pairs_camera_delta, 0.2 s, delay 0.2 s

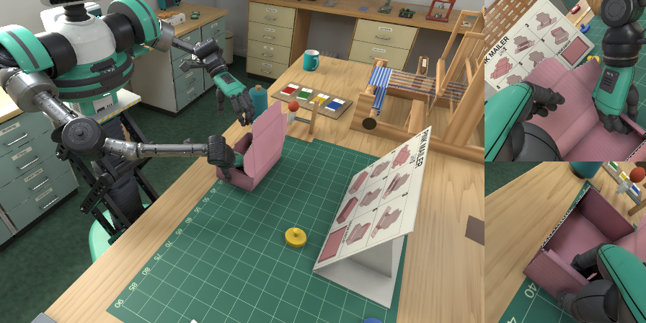R -42 56 1035, -3 76 64, 43 -57 70, 3, tips 16 50 122, 21 68 125, 4 67 124, -13 65 121, -28 88 110. L -33 -140 1005, 9 84 54, -68 -34 65, 96, tips 15 12 123, 21 -106 124, 4 -105 126, -12 -103 122, -28 -101 104. Base. Camera 1615, 3 -77 -64

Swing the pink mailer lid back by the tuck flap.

R: position x=+0 y=+0 z=+0 rotation rx=-0.1 ry=+0.1 rz=+0.1 grip=-3 thumb thumb_x=+7 thumb_y=+37 thumb_z=-25 index index_x=-1 index_y=-23 index_z=-8 middle middle_x=+0 middle_y=-9 middle_z=-3 ring ring_x=+0 ring_y=-5 ring_z=-2 little little_x=+0 little_y=+0 little_z=+0 | L: position x=+2 y=-4 z=-7 rotation rx=+0.0 ry=-0.4 rz=-0.3 grip=-12 thumb thumb_x=+0 thumb_y=-12 thumb_z=+1 index index_x=+0 index_y=+10 index_z=+1 middle middle_x=+0 middle_y=+10 middle_z=+0 ring ring_x=+0 ring_y=+8 ring_z=-1 little little_x=+1 little_y=+4 little_z=+2 | base forward=+0 left=+0 turn_left=+0.0
